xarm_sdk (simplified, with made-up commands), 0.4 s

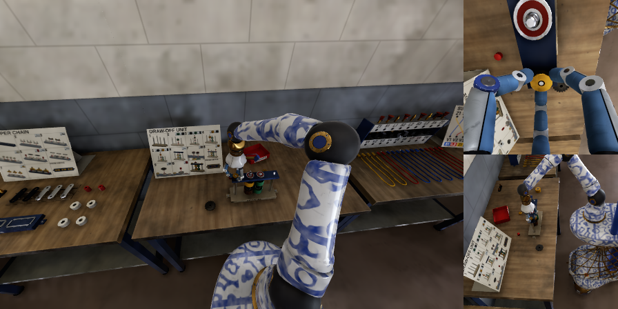R 500 88 1038, 0 0 -100, -82 57 0, 24, tips 0 -19 146, 17 11 147, -17 10 147. Base. Camera 22 145 1621, 73 -6 -68, -8 -100 0
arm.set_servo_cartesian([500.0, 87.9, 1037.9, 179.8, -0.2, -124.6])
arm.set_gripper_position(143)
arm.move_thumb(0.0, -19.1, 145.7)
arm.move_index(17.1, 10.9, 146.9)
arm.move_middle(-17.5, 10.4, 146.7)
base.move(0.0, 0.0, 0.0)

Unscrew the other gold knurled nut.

arm.set_servo_cartesian([500.3, 87.6, 1037.6, 179.7, -0.1, -85.6])
arm.set_gripper_position(55)
arm.move_thumb(0.0, -8.0, 141.0)
arm.move_index(0.3, -0.3, 136.9)
arm.move_middle(-0.3, 2.3, 137.6)
base.move(0.1, 0.0, 0.0)
